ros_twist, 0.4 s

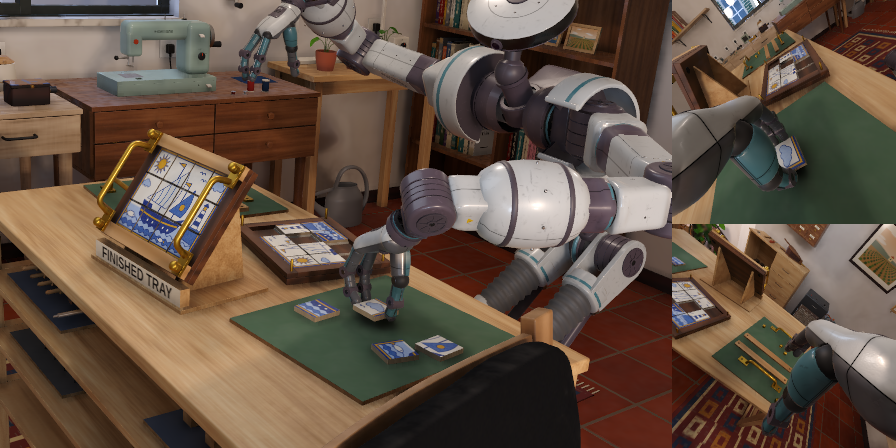R 559 -430 295, 0 -1 -100, 98 20 0, 119, tips 21 -14 152, 30 130 154, 6 130 155. L 760 371 42, 0 -1 -100, -14 99 -1, 54, tips 20 -19 153, 30 -93 154, 6 -93 154. Base. Camera 1640 1587 693, -51 -79 -32, -85 52 8

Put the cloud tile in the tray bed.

right_twist: {linear: {x: 0.000, y: 0.000, z: 0.000}, angular: {x: 0.00, y: 0.00, z: 0.00}}
right_gripper: {position: 0.119}
right_thumb: {thumb_x: 0.000, thumb_y: 0.000, thumb_z: 0.000}
right_index: {index_x: 0.000, index_y: 0.000, index_z: 0.000}
right_middle: {middle_x: 0.000, middle_y: 0.000, middle_z: 0.000}
left_twist: {linear: {x: 0.088, y: -0.078, z: 0.000}, angular: {x: 0.00, y: 0.00, z: 0.01}}
left_gripper: {position: 0.039}
left_thumb: {thumb_x: 0.000, thumb_y: 0.000, thumb_z: 0.000}
left_index: {index_x: 0.000, index_y: 0.000, index_z: 0.000}
left_middle: {middle_x: 0.000, middle_y: 0.000, middle_z: 0.000}
cmd_vel: {linear: {x: 0.000, y: 0.000}, angular: {z: 0.000}}
